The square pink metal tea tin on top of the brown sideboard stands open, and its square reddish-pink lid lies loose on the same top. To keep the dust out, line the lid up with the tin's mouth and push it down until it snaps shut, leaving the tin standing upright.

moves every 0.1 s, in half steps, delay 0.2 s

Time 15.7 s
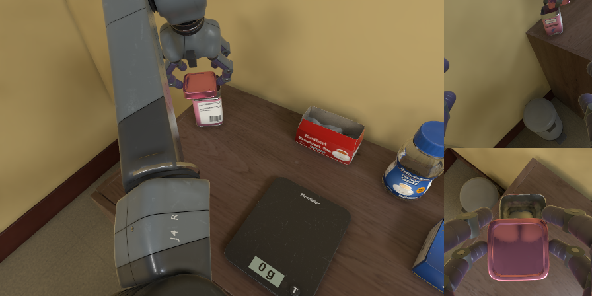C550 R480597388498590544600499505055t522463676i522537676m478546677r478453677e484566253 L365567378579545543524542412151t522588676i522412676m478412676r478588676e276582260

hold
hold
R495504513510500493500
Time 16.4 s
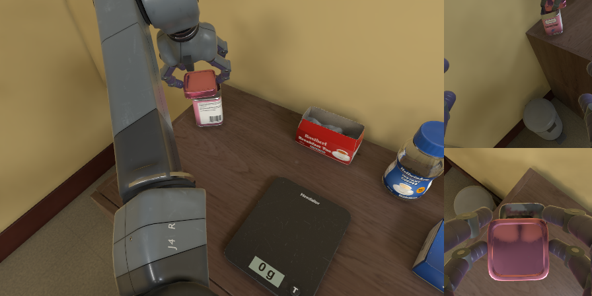C550 R479598392504586551600493505055t522463676i522537676m478546677r478453677e483569253 L365567378579545543524542412151t522588676i522412676m478412676r478588676e276582260

R509514516507500495500
R513508513
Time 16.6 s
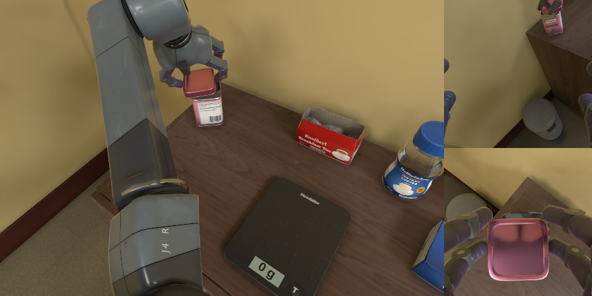C550 R478600395508583556599488504055t522463676i522537676m478546677r478453677e482570252 L365567378579545543524542412151t522588676i522412676m478412676r478588676e276582260

R512504511
R510500510
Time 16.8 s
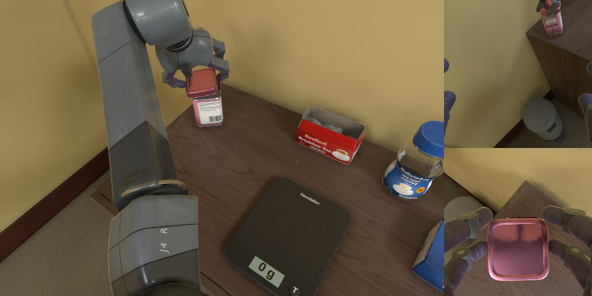C550 R479602397509582557599486503055t522463676i522537676m478546677r478453677e481571252 L365567378579545543524542412151t522588676i522412676m478412676r478588676e276582260

R508500509498500501500
R507502507495500506500
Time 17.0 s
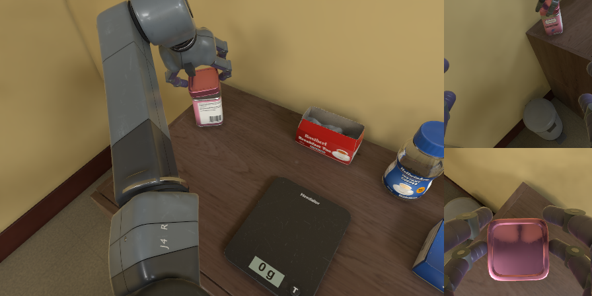C550 R480602398509582557599486503055t522463676i522537676m478546677r478453677e481570253 L365567378579545543524542412151t522588676i522412676m478412676r478588676e276582260

R507506507488500511500
R506508505485500513500
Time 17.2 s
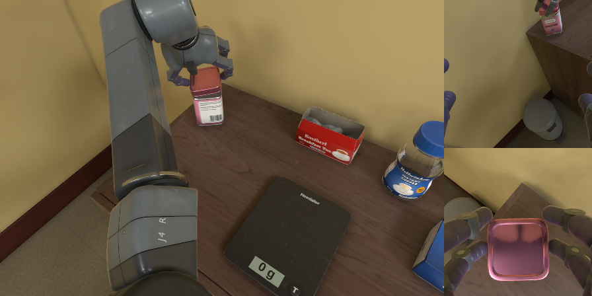C550 R481602399509582556599487503055t522463676i522537676m478546677r478453677e480569254 L365567378579545543524542412151t522588676i522412676m478412676r478588676e276582260

R502508503485500513500
R501508502488500511500
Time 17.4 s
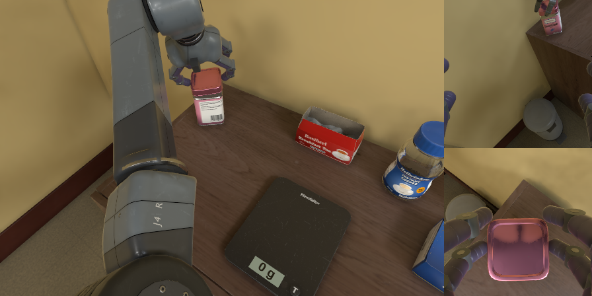C550 R482603399505585552600492504055t522463676i522537676m478546677r478453677e479566257 L365567378579545543524542413151t522588676i522412676m478412676r478588676e276582260

R500506500493500507500
R500506500
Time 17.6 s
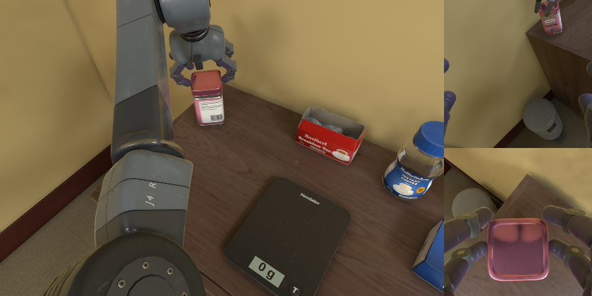C550 R482604400500588547600497504055t522463676i522537676m478546677r478453677e476562260 L365567378579545543524542412151t522588676i522412676m478412676r478588676e276582260

R502506499498500501500
hold
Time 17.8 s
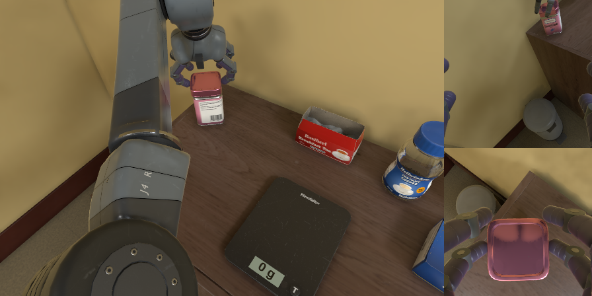C550 R482605400498589545600500504055t522463676i522537676m478546677r478453677e475560261 L365567378579545543524542412151t522588676i522412676m478412676r478588676e276582260

hold
hold
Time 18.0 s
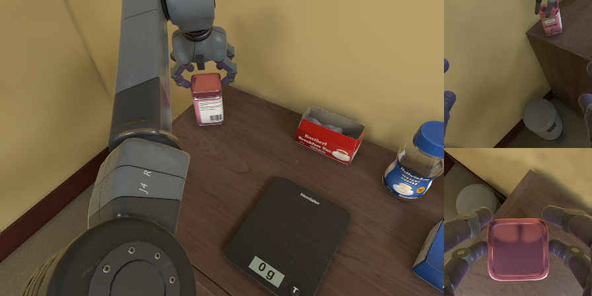C550 R482606400498589545600500505055t522463676i522537676m478546677r478453677e474560262 L365567378579545543524542412151t522588676i522412676m478412676r478588676e276582260

R499502498
R499508498
R500512500
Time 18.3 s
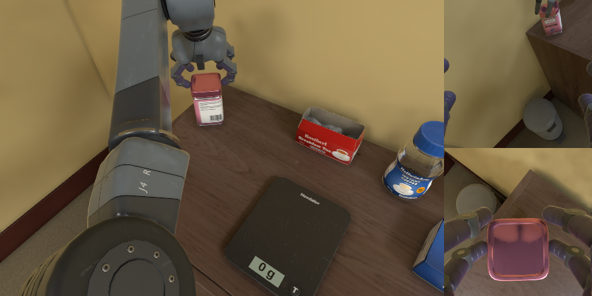C550 R482606400498589545600500505055t522463676i522537676m478546677r478453677e474559262 L365567378579545543524542412151t522588676i522412676m478412676r478588676e276582260

R502516499e505500497
R502520499
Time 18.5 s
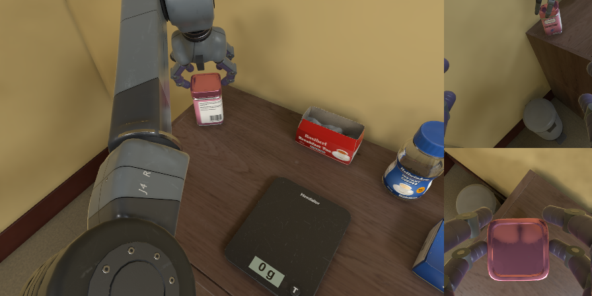C550 R482606400498589545600500505055t522463676i522537676m478546677r478453677e474560262 L365567378579545543524542412151t522588676i522412676m478412676r478588676e276582260

R502526499r500551484
R502530499
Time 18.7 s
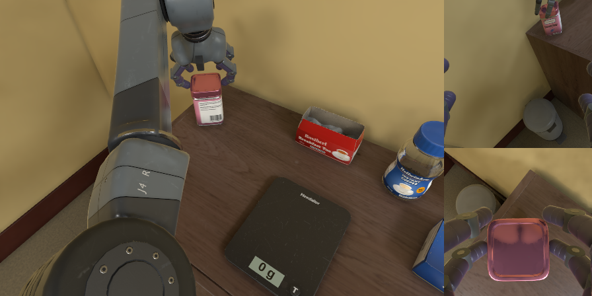C550 R481606400498589545600499505055t522463676i522537676m478546677r478453677e475559262 L364567377579545543524542413151t522588676i522412676m478412676r478588676e276582260

R502532496
R502536496
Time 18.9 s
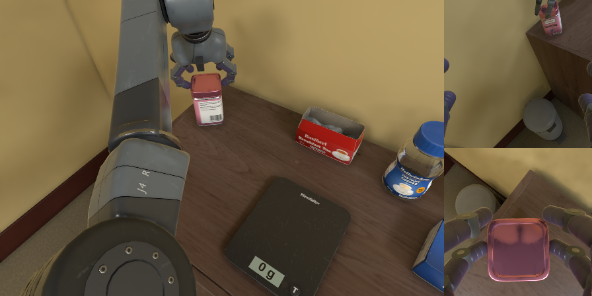C550 R481607400498589545600499505055t522463676i522537676m478547677r478453677e475559262 L364567377579545543524542413151t522588676i522412676m478412676r478588676e276582260

R502504503500500500500
hold
